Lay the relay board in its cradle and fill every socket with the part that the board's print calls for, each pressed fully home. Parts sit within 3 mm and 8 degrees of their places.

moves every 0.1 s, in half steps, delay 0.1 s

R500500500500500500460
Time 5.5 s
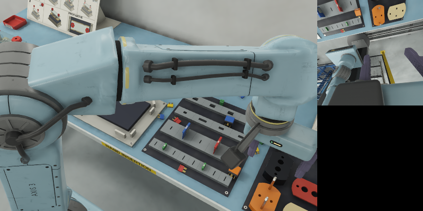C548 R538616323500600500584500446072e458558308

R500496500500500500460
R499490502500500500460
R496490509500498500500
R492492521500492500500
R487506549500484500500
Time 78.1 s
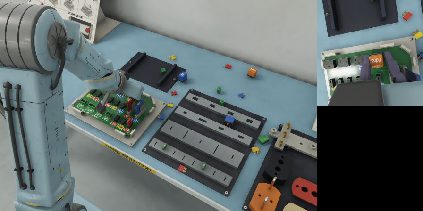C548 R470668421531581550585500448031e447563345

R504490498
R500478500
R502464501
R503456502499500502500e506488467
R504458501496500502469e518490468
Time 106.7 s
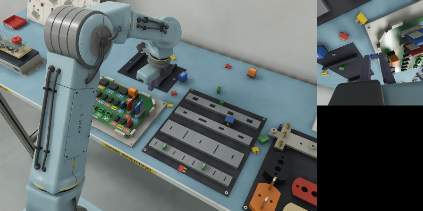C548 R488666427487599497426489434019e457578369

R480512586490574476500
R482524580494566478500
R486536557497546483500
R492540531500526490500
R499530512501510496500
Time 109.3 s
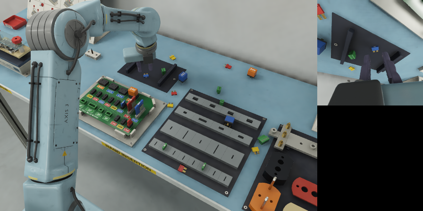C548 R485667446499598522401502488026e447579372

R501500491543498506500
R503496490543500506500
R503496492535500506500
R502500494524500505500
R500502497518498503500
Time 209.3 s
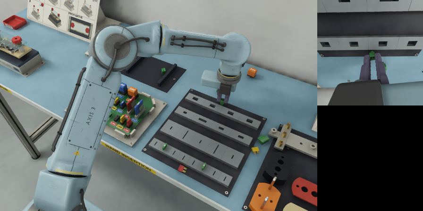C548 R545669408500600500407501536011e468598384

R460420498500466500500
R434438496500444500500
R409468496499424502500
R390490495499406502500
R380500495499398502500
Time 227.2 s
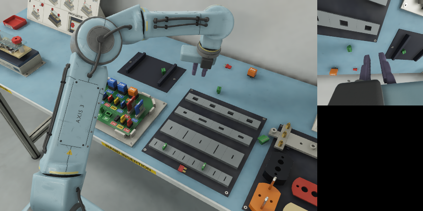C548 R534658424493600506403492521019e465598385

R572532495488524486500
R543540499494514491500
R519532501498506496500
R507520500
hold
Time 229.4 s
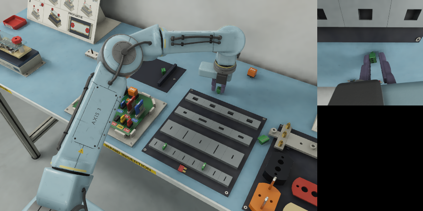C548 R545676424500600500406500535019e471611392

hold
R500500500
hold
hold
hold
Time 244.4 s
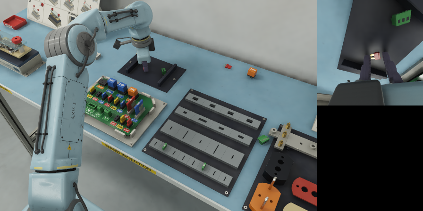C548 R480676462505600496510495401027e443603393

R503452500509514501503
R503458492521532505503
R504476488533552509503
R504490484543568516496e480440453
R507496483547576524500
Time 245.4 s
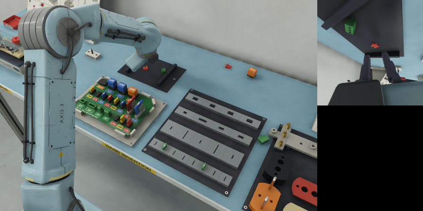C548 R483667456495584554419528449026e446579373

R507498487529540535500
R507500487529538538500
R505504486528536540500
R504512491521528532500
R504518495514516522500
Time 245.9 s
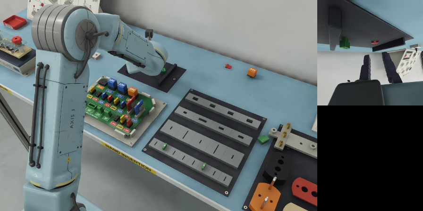C548 R485668452491566575401505484026e455576367

R502516497507508510500
R501510498
hold
R500502500
hold
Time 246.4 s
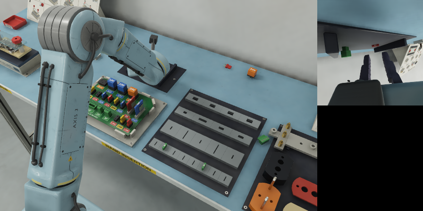C548 R485670452491563577401501488026e456578369

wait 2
R499502502
R498506503499502502500
R495512511499504502500
R494516518500504500500
R496518522
R498518523
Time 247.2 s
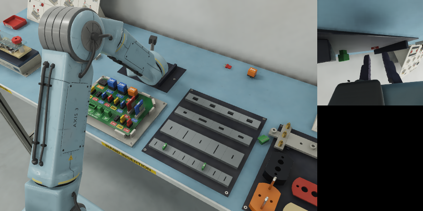C548 R484673455493564577400500490026e455580372

R496516519
R494512515
R494506508
R493506503
hold
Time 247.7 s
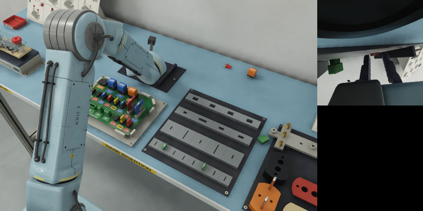C548 R483676459493563577400500490026e454583375

hold
R498504499500500500475
hold
hold
hold
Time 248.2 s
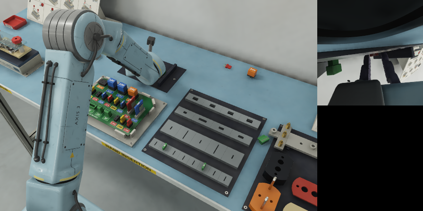C548 R482676458492563577401500490019e454583375

hold
hold
hold
hold
R504494501
R503478500
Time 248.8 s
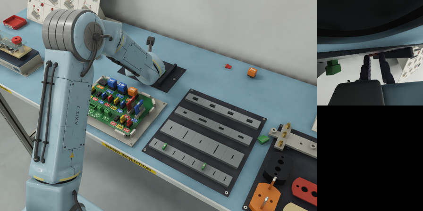C548 R483675458493563577400500490018e454582375

R497448498497500498500
R491426491492498494500e478458455
R480432483485494487500e464458454
R471452479478492479500e446466466
R468460477474490474500e427476475
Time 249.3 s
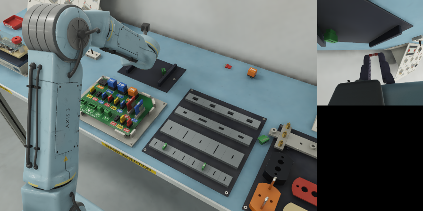C548 R478660455497573568402511485018e447573365

R467474474473490473500e418488488
R464490471468488472500e418496498
R462498470467486474500e420502502
R465500470465486473500e420510504
R463502469463486473500
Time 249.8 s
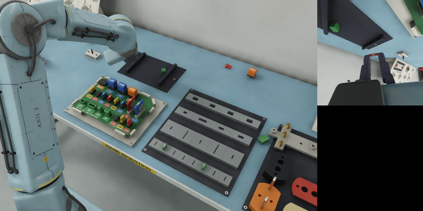C548 R469657447509587548409526469018e426572363

R454502462455482470500
R447500454447476467500
R445498450440474464500
R435500443430470464500
R427502440421470465500
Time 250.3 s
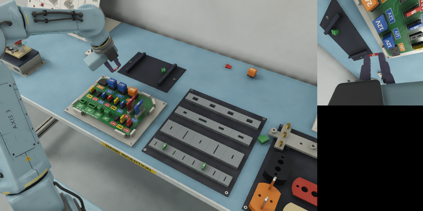C548 R455656435531595506429528435018e404579364

R432512444424472472500
R442524453434478479500
R463534466454486489500
R480538480475492494500
R493532490
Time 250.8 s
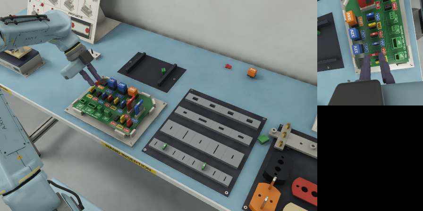C548 R443662424549582469445501416018e392590369

R497518498
R500506500499500502500
hold
hold
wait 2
R500504500
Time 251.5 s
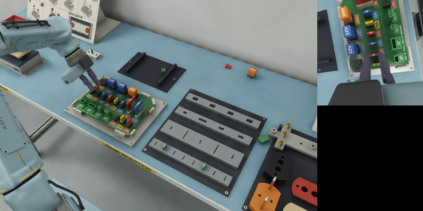C548 R443665424549581468446500416018e391591370

R499508502
R498510499
R498508499
R498506499
R500506500
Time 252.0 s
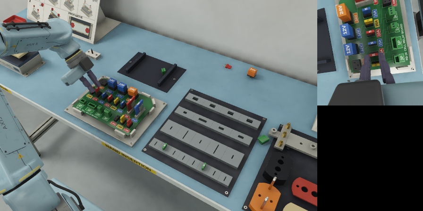C548 R442667424549581468446500416018e391592371

R501506498
R501506498
hold
R502506501
R502508501
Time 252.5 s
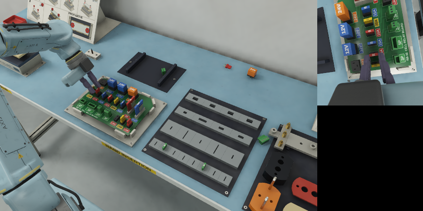C548 R442667424549581468446500416018e391592371

R502512501
R502514501
R503514500
R503512500
hold
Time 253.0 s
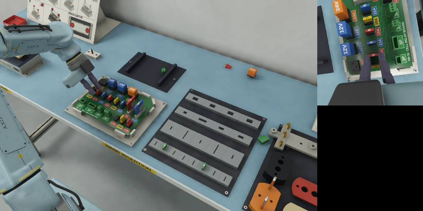C548 R442669424549581468446500416018e390593371

hold
R502500501
hold
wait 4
R500500500500500500515
R500500500500500500506
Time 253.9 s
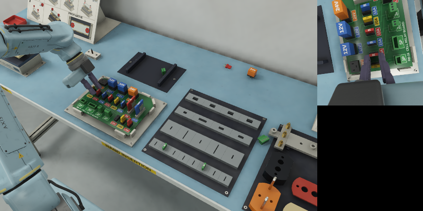C548 R443669424549581468446500416022e391593371

hold
hold
R502496501
R503488502
R508470503
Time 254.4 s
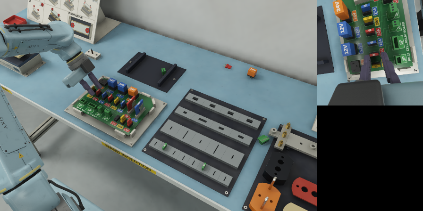C548 R443668424549581468446500416024e391592371

R513448502499496502500
R531446505499490504508
R559460508501482508500
R591482514501472513500
R619498517499464514500
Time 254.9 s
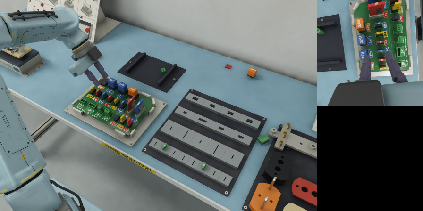C548 R459657427547585476461496408032e401584369

R630504518499460514500
R636500517502458514500
R639496516503456512500
R639500516502456511500
R638500518503456510500
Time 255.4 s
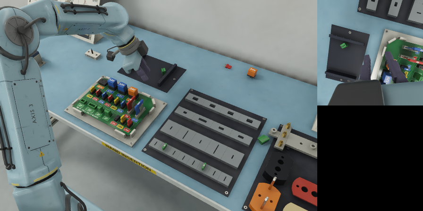C548 R496658431542590495500494400032e427579373

R637498522504456508500
R631496523504454505500
R631500520505454504500
R636500517506454502500
R639500519506456499500
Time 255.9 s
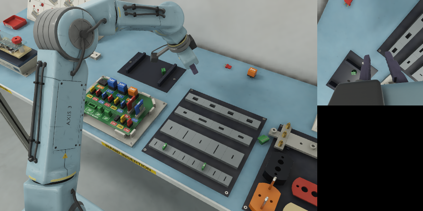C548 R528657436537592512537498407032e457582373

R637500522507456497500
R634502523508456496500
R628500518508458496500
R613502517506462495500
R582510512506472495500
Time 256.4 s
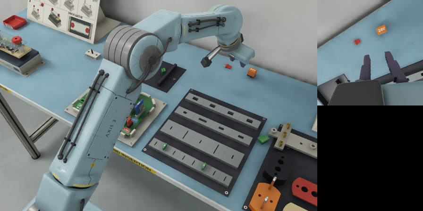C548 R562657441532590530569500428032e488595370

R553520509505482496500
R526522504504490498500
R510516503
R500508500
R500504500
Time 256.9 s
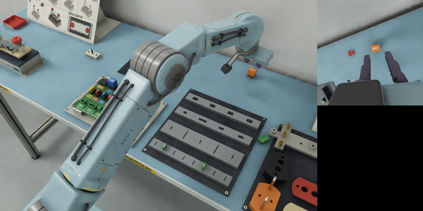C548 R570661442531588536576500434032e495601369

hold
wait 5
R500504500500496500500
R502510501500494500500
R505522504500494500500
R505530506500494500500
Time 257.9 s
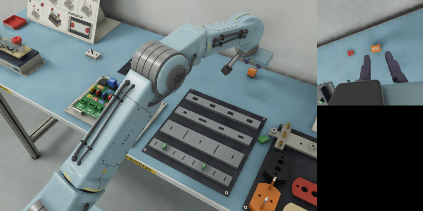C548 R570663442530588536577500437032e497602369

R507536510
R508536513
R506530512
R505524506
R507514500
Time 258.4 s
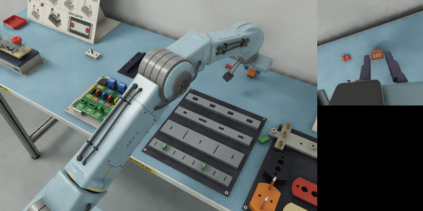C548 R572671445529588537579500438032e500609372

R507506497
R504502498
hold
R500500497500500500468
hold
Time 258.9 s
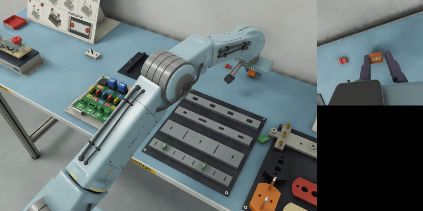C548 R573673445529588537579500438032e500609371

R500500500
hold
hold
hold
hold
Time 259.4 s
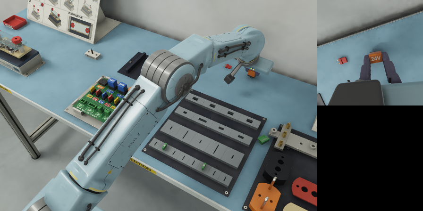C548 R573673445529588537579500438025e500609371

hold
R500490500
R500476500
R494444501
R483418500
R454412499
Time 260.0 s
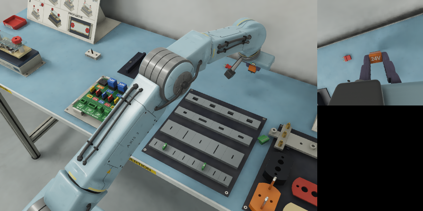C548 R571662445529588537579500438025e498605370

R426432496500498500500
R396456497
R375476496500498500500
R364490493498496499500
R362498489
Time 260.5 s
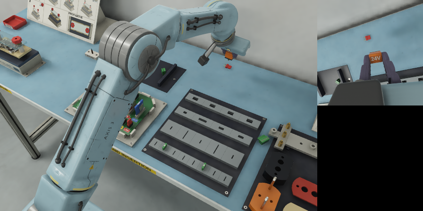C548 R543651443529588538580500440025e477583364

R359502490499498502500
R358500491499496502500
R360500493
R359500497500498500500
R364502498500498500500
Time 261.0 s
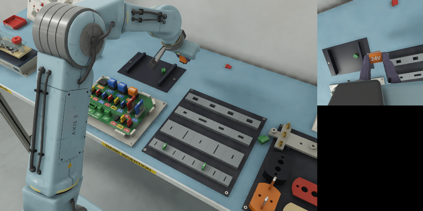C548 R505651441528588539581500442025e454570358

R367502496500496500500
R364504493
R360506495500498500500
R357506496498498499500
R364506498498496499500
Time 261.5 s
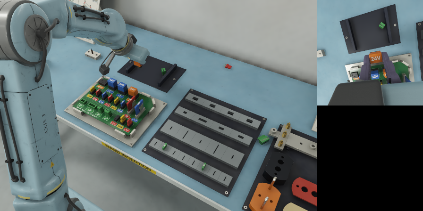C548 R467652439527588539583500444025e434565352

R377512496
R397522492500498500500
R431536492
R462544495
R482538497
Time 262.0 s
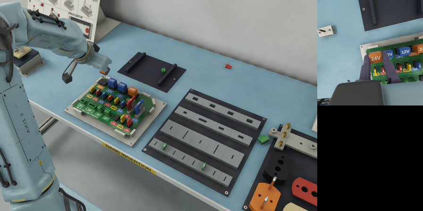C548 R444659438527588540584499445025e421566352

R493522500
R500508500
hold
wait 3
R500502500
R498506499
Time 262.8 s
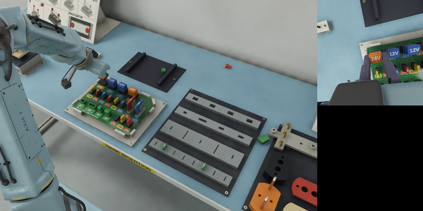C548 R443662438527588540584499445025e420567353

R497510500
R499510502
R500510500
R500508500
R500506500500498500500
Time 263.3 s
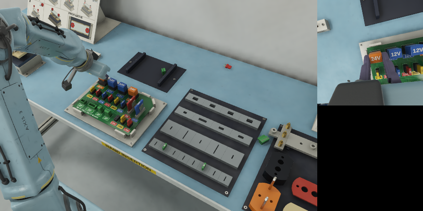C548 R442665437527588540584499445025e419568355

R500504500
R498506499500500500500
hold
R497508500
R499510502
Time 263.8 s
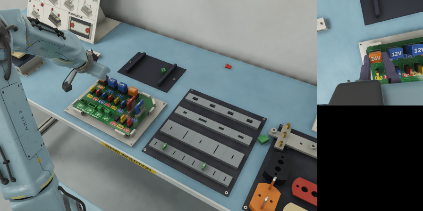C548 R442665437527588540584499446025e418569355

R499512502
R497516500
R497518500
R497520500
R499518502
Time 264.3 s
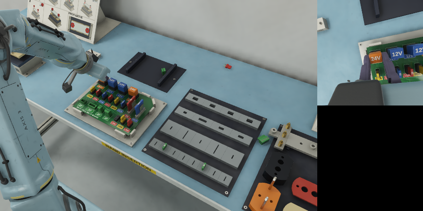C548 R442667437527587540584499445025e418569356

hold
R497514500
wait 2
R500508500
R500504500499500502514
R500502500499500502506
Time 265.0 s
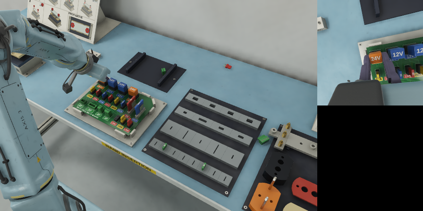C548 R442667437527588540584499445026e418569356

hold
R500500500
hold
R499492502
R497480500
R500464500
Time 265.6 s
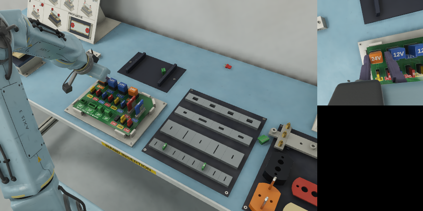C548 R442666438527588539584499445031e419569355

R504454501500502503495
R523462506500512510500
R544480514498526516500
R575494522496546526500
R599498527494564535500
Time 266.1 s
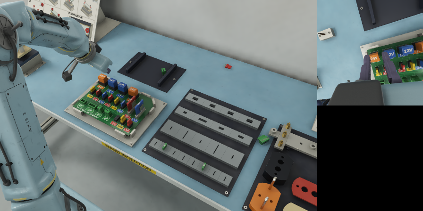C548 R449658440524590535575506434026e426567355

R618500531492578541500
R621504531489584539500
R625510531487588535500
R623514532485586531500
R610520525484576526500
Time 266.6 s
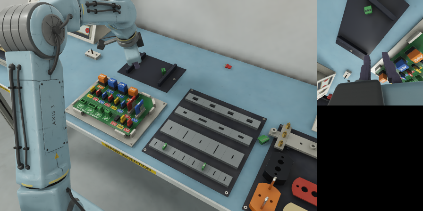C548 R484659449507599511496511401026e444581375

R589524520484562518500
R560530516489544509500
R533534512494524505500
R511524505
R506512502
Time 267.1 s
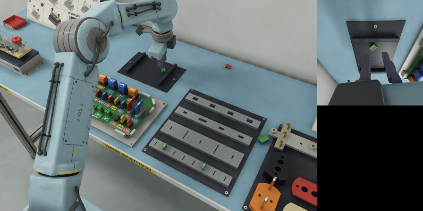C548 R498666453500600500462500408026e454596387

hold
hold
R497500500
hold
hold
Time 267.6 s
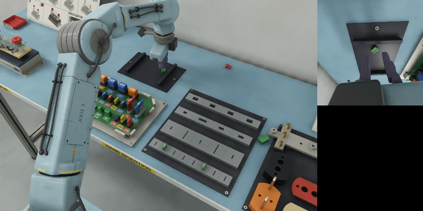C548 R498666453500600500462500408026e454596387

hold
R502502501500500500505
R500504503
R500512503
R498520503500498500497
R499528502
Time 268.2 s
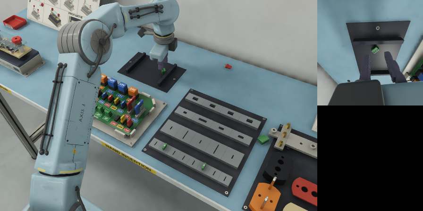C548 R498669453500600500462500407028e454597388

R500532497e493512510
R500528497e493510510
R500520500
R499512494
R497506490
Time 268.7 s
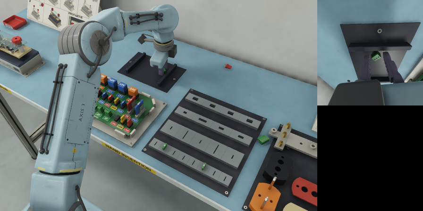C548 R498675453500600500463500407028e453599389

R496500492
hold
R500500500
R500500503500500500472
R500500500
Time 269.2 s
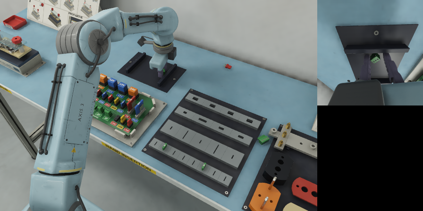C548 R498675452500600500463500407028e453598389

hold
hold
hold
hold
hold
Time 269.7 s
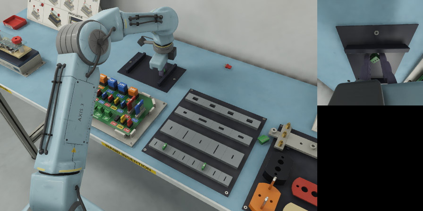C548 R498675452500600500463500407020e453598389

hold
R502488501
R503472500
R498444499500496500500
R492422497500488500500
R481422489500468500500
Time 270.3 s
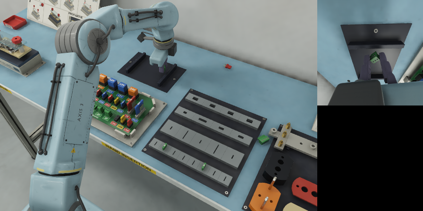C548 R497667452500600500465500406020e453594386

R470438481498446499500
R454464474498424499500
R446486469499408502500
R445498467499402502500
R445498467500400500500
